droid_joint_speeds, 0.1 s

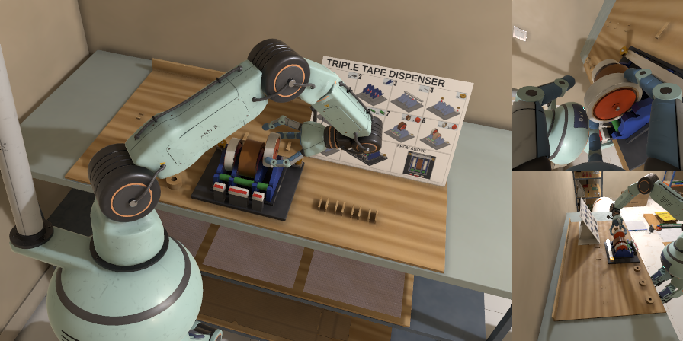R joints 45 53 80 43 104 24, 380 -191 167, -4 94 -34, 2 -34 -94, 88, tips 0 -46 147, 51 21 146, -50 21 147. Torso joints 280. Base. Camera -612 -445 1035, 69 21 -69, 32 -95 3

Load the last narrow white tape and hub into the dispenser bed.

[-0.01, 0.04, -0.02, 0.00, -0.02, -0.02, 0.49, 0.000, 0.000, 0.000, 0.000, 0.000, 0.000, 0.000, 0.000, 0.000, 0.000, 0.000, 0.000, 0.00]
